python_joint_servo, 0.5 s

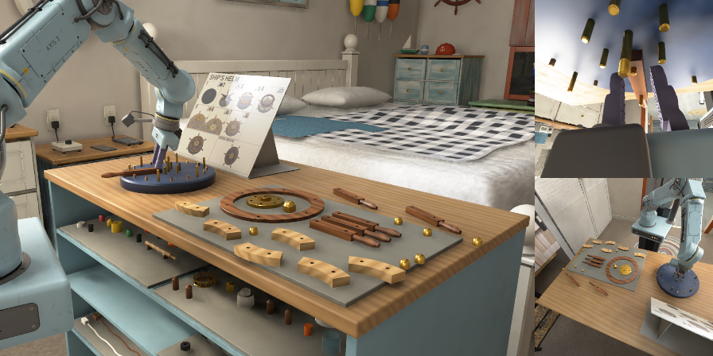R joints -47 52 -14 78 13 71 4, 491 422 60, -24 18 -95, -10 -98 -16, 26. Torso joints 504. Base. Camera 95 -767 332, 51 82 -25, 85 -52 1
arm.servo_j([-0.822, 0.907, -0.247, 1.368, 0.231, 1.231, 0.070])
arm.gripper.move(0.026)
torso.move(0.504)
base.move(0.000, 0.000, 0.000)

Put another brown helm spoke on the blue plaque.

arm.servo_j([-0.748, 0.823, -0.247, 1.428, 0.157, 1.255, -0.165])
